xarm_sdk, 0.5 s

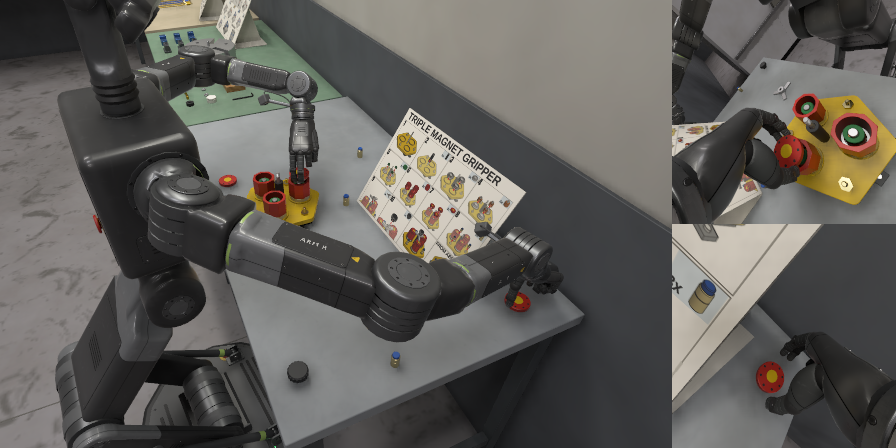R 623 -445 865, 0 0 -100, 100 7 0, 69, tips 15 4 124, 24 89 125, 7 89 126, -10 41 66, -21 39 59. L 388 139 938, 0 0 -100, 51 86 0, 48, tips 15 -15 124, 25 -77 125, 7 -78 125, -10 -43 56, -22 -42 51. Base. Camera -58 -759 1597, 41 65 -65, 85 -53 0
right.set_servo_cartesian([623.1, -444.7, 865.4, 179.9, -0.1, 93.9])
right.set_gripper_position(615)
right.move_thumb(14.9, 4.3, 124.4)
right.move_index(24.2, 88.8, 125.3)
right.move_middle(6.6, 88.7, 125.5)
right.move_ring(-10.0, 40.5, 66.1)
right.move_little(-21.5, 39.2, 59.3)
left.set_servo_cartesian([388.4, 139.4, 938.2, -180.0, -0.2, 149.0])
left.set_gripper_position(421)
left.move_thumb(15.0, -14.7, 124.2)
left.move_index(24.8, -76.9, 125.1)
left.move_middle(6.5, -77.6, 125.2)
left.move_ring(-9.8, -42.9, 55.9)
left.move_little(-21.9, -42.1, 50.7)
base.move(0.0, 0.0, 0.0)

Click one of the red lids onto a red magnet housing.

right.set_servo_cartesian([623.6, -442.6, 865.5, 179.9, -0.1, 93.9])
right.set_gripper_position(613)
right.move_thumb(15.0, 4.9, 124.4)
right.move_index(24.2, 89.0, 125.3)
right.move_middle(6.5, 88.9, 125.6)
right.move_ring(-10.1, 40.4, 65.5)
right.move_little(-21.2, 39.0, 58.9)
left.set_servo_cartesian([388.9, 141.5, 937.2, -180.0, -0.2, 149.0])
left.set_gripper_position(289)
left.move_thumb(16.4, -37.7, 119.4)
left.move_index(23.6, -66.2, 123.2)
left.move_middle(6.2, -65.9, 122.2)
left.move_ring(-10.1, -42.5, 55.8)
left.move_little(-21.4, -41.7, 51.0)
base.move(0.1, 0.0, 0.0)
